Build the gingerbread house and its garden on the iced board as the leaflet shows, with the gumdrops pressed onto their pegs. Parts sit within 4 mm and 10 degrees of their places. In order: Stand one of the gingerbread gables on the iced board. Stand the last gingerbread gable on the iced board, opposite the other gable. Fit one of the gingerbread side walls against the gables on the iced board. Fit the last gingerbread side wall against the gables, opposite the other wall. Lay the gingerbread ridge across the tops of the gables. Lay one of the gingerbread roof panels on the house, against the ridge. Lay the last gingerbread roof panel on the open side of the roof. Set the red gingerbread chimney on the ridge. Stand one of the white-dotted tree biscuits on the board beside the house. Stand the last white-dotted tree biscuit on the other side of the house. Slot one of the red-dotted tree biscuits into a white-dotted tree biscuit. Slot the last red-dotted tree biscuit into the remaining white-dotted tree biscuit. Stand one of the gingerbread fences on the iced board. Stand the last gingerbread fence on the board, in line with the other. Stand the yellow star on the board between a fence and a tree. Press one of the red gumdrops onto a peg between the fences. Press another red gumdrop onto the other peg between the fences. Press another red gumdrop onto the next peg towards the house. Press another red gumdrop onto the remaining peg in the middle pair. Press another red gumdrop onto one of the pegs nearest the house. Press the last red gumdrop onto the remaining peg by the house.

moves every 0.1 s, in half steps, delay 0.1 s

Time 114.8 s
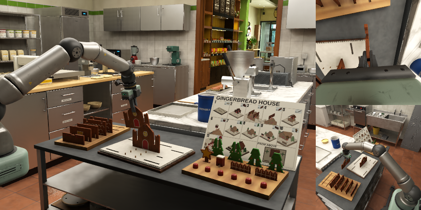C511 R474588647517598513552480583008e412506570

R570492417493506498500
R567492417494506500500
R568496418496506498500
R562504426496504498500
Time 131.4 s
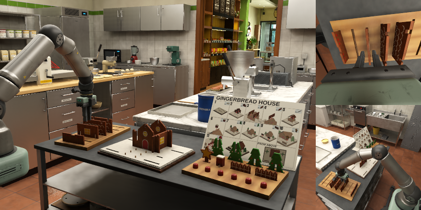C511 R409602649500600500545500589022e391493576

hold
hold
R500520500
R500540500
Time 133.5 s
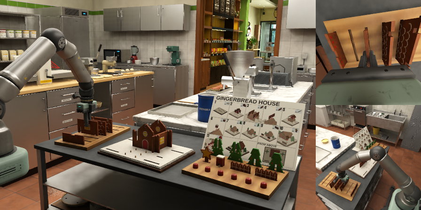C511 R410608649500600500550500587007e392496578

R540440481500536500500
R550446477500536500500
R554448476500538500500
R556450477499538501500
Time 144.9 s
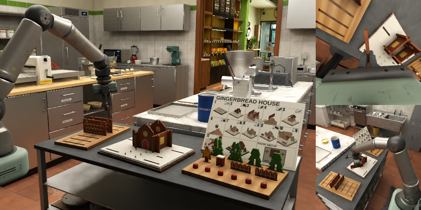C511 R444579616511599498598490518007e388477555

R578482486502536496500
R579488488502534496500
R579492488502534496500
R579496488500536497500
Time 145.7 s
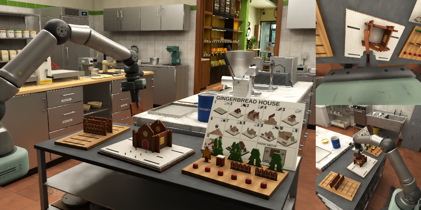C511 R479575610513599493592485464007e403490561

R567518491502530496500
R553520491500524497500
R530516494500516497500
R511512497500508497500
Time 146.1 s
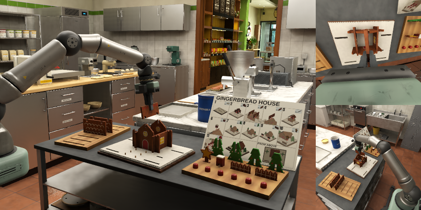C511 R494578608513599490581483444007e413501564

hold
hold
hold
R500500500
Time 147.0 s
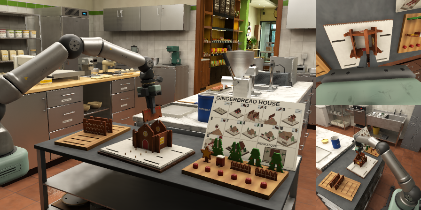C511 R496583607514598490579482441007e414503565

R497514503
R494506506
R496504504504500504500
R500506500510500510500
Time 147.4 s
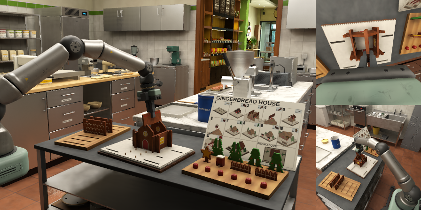C511 R495587608514598489579482441007e414504566

R504510496514500517500
R503514497514500520500
R504514499511500514500
R503514497
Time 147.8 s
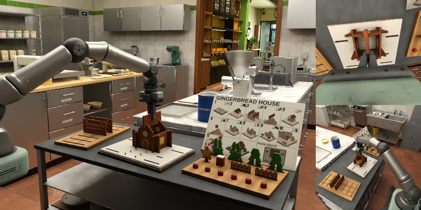C511 R495589607503600498580497440007e419507562

R501510499
R500506500
hold
hold
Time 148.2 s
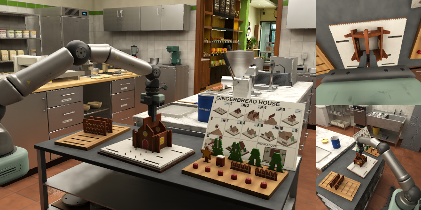C511 R496591607500600500580500440007e421509561

R500502500500500500515
hold
hold
hold
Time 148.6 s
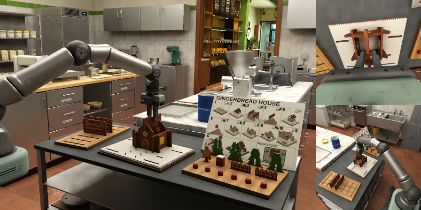C511 R496591607500600500580500440022e421509561

R500492500
R500478500
R500462500
R500450500
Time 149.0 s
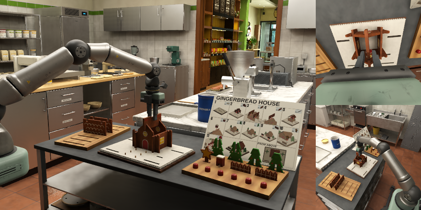C511 R496588607500600500580500440022e421508561

R501450499
R501462499
R500478500
hold
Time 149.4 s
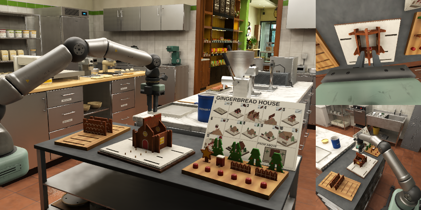C511 R496578607500600500580500440022e420506560

R500498500
hold
R500500500
B500502500
B500511500
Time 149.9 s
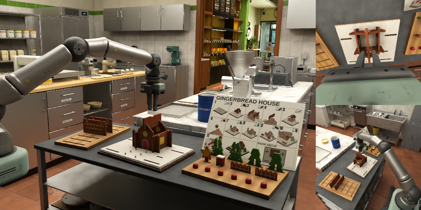C511 R496578607500600500580500440022e419506560

B500524500
B500537499
B500547499
B500555499
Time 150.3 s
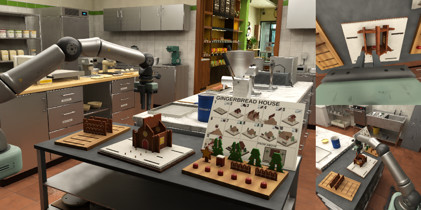C511 R486578613500600500580500440022e411506565

B500560500
B500561500
B501560499
B501557499
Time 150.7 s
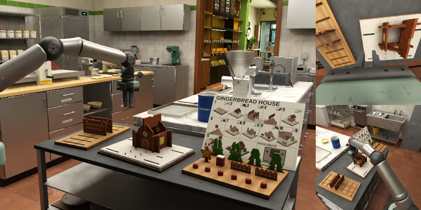C511 R463578627500600500580500440022e389506578

B499551499
B500542499
B501532500
B500520500
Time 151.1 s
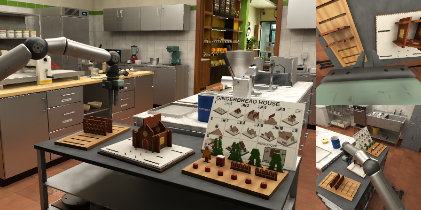C511 R445578638500600500580500440022e370506590

hold
hold
hold
hold
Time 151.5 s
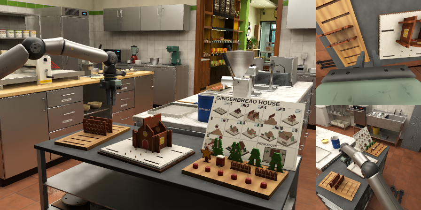C511 R442578639500600500580500439022e365506593

hold
hold
hold
R484502501492492497500
R466506502483486497500
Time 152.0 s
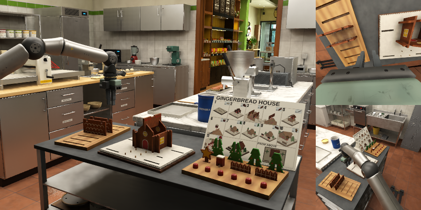C511 R442578640500600500580500440022e365506593

R449506505475480494500
R441510505468472492504
R433512509465468492500
R429514510463468491500
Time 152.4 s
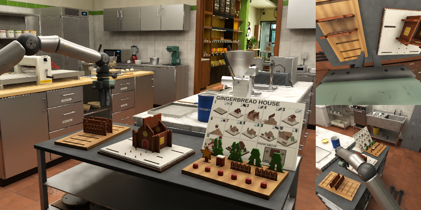C511 R432579640506598483588487454026e357501599

R431514512462468490500
R433516515461468491500
R436518520461468491500
R437520522461468491500
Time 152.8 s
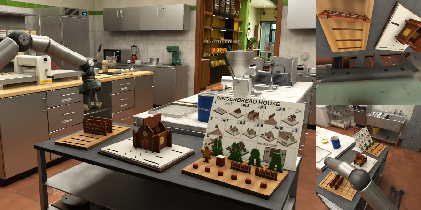C511 R416583643520589459594471484026e344498608

R439522526462468492500
R443526527462468492500
R447528532462468490500
R450532537462468490500
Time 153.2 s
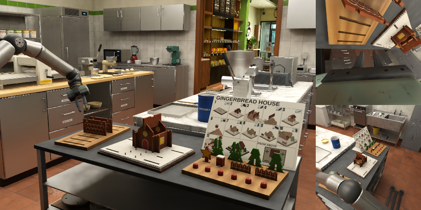C511 R403588649538572442592465517026e332502619

R454536542462468492500
R461536543463468491500
R468538548463468491500
R471542550463468491500
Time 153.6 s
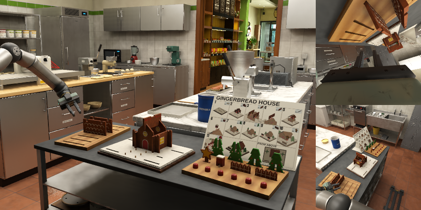C511 R393595658558550436581468549026e322514631

R475546552462468490500
R479546551463468491500
R488550548463468491500
R499548542466470491500
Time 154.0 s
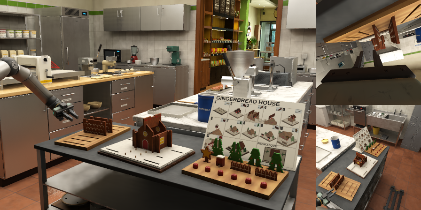C511 R387605669576528442564482575026e313532639

R511536526475478494500
R520522509482484495500
R524512499486488497500
R521506496490490498500
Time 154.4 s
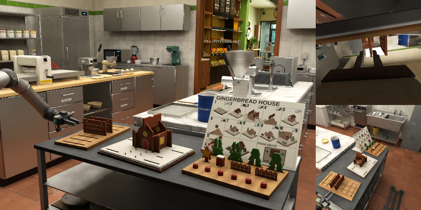C511 R389613675587512452549496587026e310545642

R514502495494494500500
hold
hold
hold
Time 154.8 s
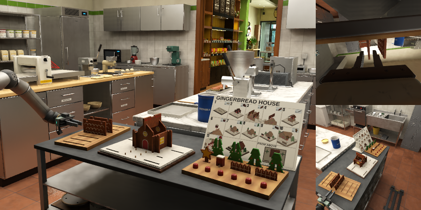C511 R392614674589509456545500590026e310546642

R519502490
R537504481
R541504479
R533502485
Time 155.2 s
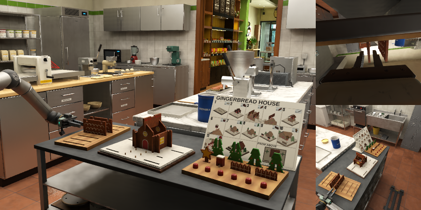C511 R398614672589509455545500589026e312546642

R523502489
R514502492
R507502496
hold
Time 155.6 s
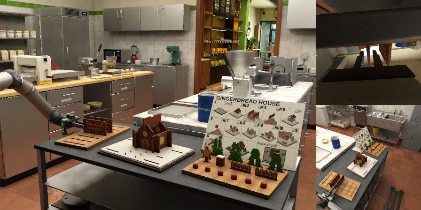C511 R402615669589509455545500589026e315546642

hold
R500498500499500499474
hold
hold
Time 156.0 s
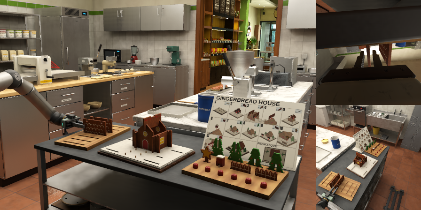C511 R402615669589508455545500589009e315546642

hold
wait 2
R500480500503500500500
R503458497506500500500
R513446487515500504500
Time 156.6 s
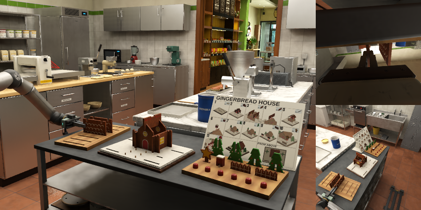C511 R402613669589509456545500590007e315544642

R526444475527502507500
R542436460537504509500
R553434451544504511500
R559432449548504509500
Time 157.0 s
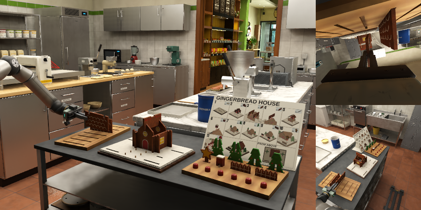C511 R408600664588522458546485588007e316525637

R557434450548504509500
R557434450547504508500
R559432449547506508500
R559432449548504506500
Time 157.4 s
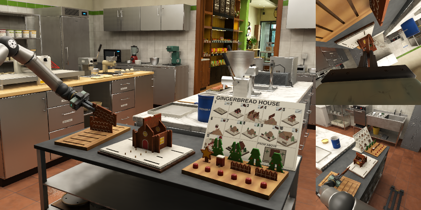C511 R421586653585542467550457575007e322502623

R560434450547504505500
R562436449547504502500
R563440447547504502500
R566444444547504502500
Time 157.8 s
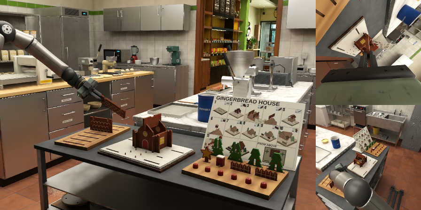C511 R435571641582555483555435553007e327487607

R569450442548504501500
R572458442547502499500
R573466440547502496500
R573478440544502496500
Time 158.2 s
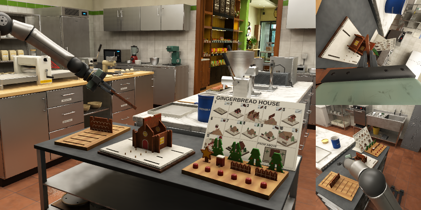C511 R450560629581559502556421525007e332480594

R567486443541500496500
R570492443543500495500e525546551
R574496445544498491500
R582506435544496488500
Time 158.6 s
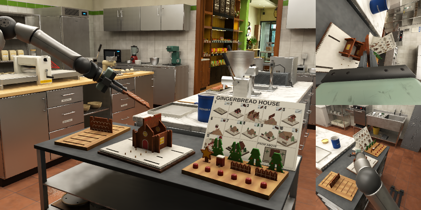C511 R465557616582553521555416497007e336485599

R579516438545492487500
R574526439544488485500
R573534440541486482500
R569544444538480482500
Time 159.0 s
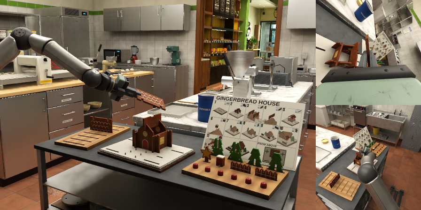C511 R483560601584534541548417470007e356497597

R563550447534474481500
R552560453530470482500
R540572464524466485500
R524578476520464489500
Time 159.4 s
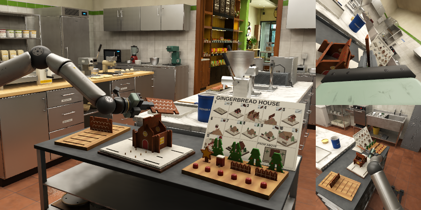C511 R497570590577510562544421458007e379518582

R507578487516466490500
R494566500511472495500
R489550508509478497500
R490528507504488499500
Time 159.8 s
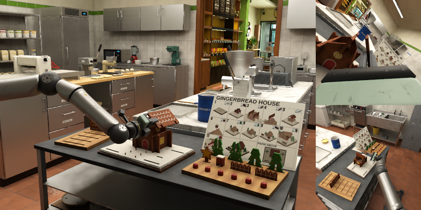C511 R499586587559496580550423460007e391543566

R496512501501496499500
hold
hold
R497516503
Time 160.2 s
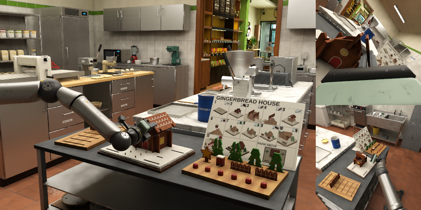C511 R498590587555494584551423461007e392548563

R493530507
R491532508
R491526506
R493522504e500516508
